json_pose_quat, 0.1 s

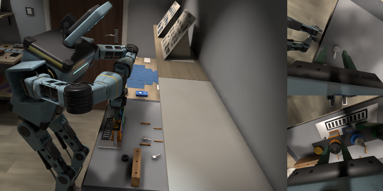R 401 -103 168, 0 1 -100, -13 99 1, 34. L 295 188 59, -6 12 -99, 92 40 -1, 47. Base. Camera 692 -1065 831, -15 87 -47, 97 21 8
{"right": {"position": [0.401, -0.103, 0.168], "rotation": [0.001, -0.066, 0.998, 0.004], "gripper": 0.034}, "left": {"position": [0.295, 0.188, 0.059], "rotation": [0.057, -0.546, -0.836, -0.033], "gripper": 0.047}, "base": [0.000, 0.000, 0.000]}

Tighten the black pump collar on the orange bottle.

{"right": {"rotation": [0.001, -0.062, 0.998, 0.004], "gripper": 0.000}}
